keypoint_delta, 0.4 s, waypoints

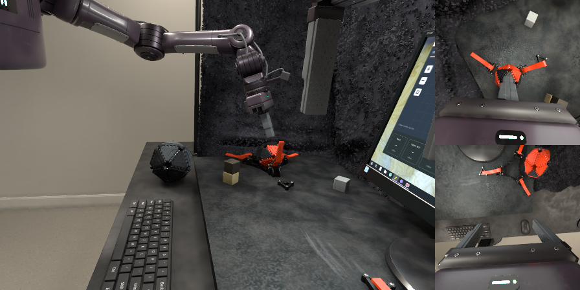R 94 23 165, 0 100 0, 15 0 -99, 110. L 163 180 745, 35 93 -15, -40 0 -92, 0. Camera 286, 1 29 96, 100 -4 0

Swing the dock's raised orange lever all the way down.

R500500500500500500500500500 L502499489499501501499501501
